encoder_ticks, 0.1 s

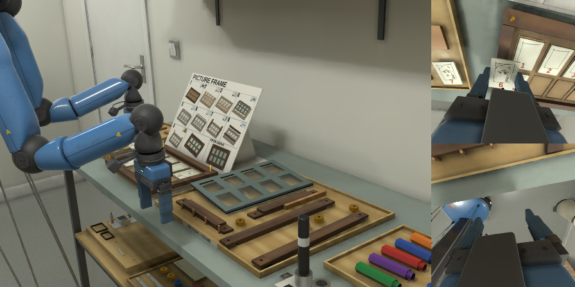R joints 26 9 104 0 -113 -48, 442 -394 941, 0 0 -100, 36 -93 0, 94. L joints 4 3 107 0 -110 17, 446 241 914, 0 0 -100, 35 -94 0, 55. Torso joints 761. Base. Camera 365 -1520 1470, 19 93 -31, 97 -22 -5
2347,2156,3227,2050,763,1506,94,2092,2082,3262,2045,798,2237,55,761,0,0,2048

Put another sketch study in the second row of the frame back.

2348,2156,3227,2050,763,1505,94,2022,2080,3264,2049,799,2309,49,761,0,0,2048
